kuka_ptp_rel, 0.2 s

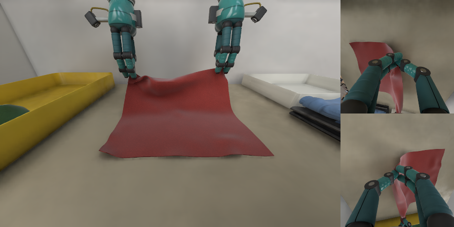R joints 114 55 -78 85 104 -93 -125, 540 -140 111, -14 0 -99, -99 0 14, 0, tips 0 -5 147, 12 5 148, -12 7 148. L joints 112 52 -76 88 102 -93 -119, 524 109 100, -14 -1 -99, 99 0 -14, 0, tips 0 4 145, 12 4 145, -12 -6 148. Torso joints 387. Base. Head 0 29. Camera 187 0 158, 88 0 -48, 0 -100 0

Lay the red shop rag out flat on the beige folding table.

R: PTP_REL {A1 -1.15, A2 -2.92, A3 -0.49, A4 -6.21, A5 -1.54, A6 0.60, A7 -3.76}
L: PTP_REL {A1 -0.33, A2 -2.28, A3 -1.49, A4 -5.34, A5 -0.77, A6 1.09, A7 -3.47}
